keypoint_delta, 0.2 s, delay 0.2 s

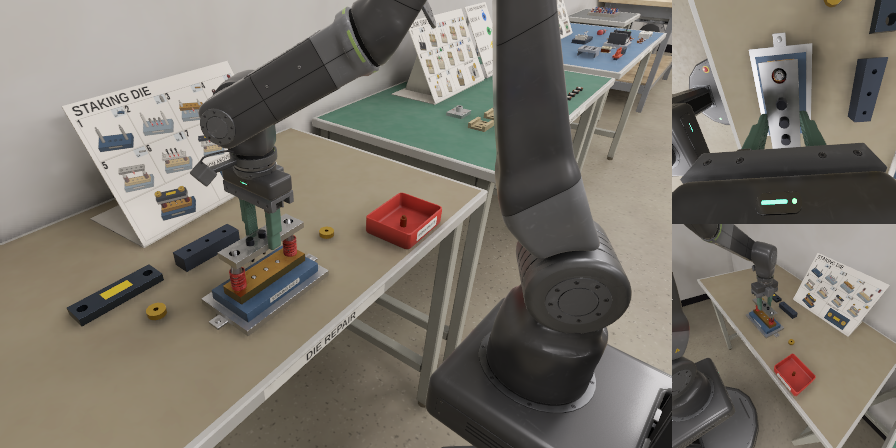R -121 427 625, 1 100 0, -77 1 64, 44. Base. Camera 544, 0 54 84, 100 0 0

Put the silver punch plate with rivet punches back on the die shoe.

R500520500491500506507500493 B500500500
